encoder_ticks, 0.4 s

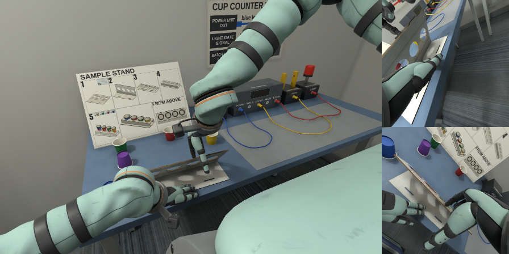R joints 135 28 -112 114 -107 63 -83, 395 36 121, -24 1 -97, 97 -5 -24, 56, tips 13 -11 103, 13 79 106, 5 37 62. L joints 41 62 -54 136 65 -69 55, 351 116 -4, -11 -5 -99, -69 72 4, 25, tips 47 -87 62, 22 -120 81, 4 -129 85. Torso joints 211. Base. Camera 53 185 444, 80 -31 -51, -38 -93 -4
3587,2362,770,3348,827,2767,1105,56,13,-11,103,13,79,106,5,37,62,2512,2753,1433,3594,2783,1263,2670,25,47,-87,62,22,-120,81,4,-129,85,211,0,0,2048

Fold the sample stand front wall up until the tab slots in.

3587,2370,770,3334,840,2768,1078,56,13,-11,103,13,79,106,5,37,62,2526,2746,1421,3581,2807,1243,2674,10,47,-88,63,22,-120,81,2,-117,97,210,0,0,2048
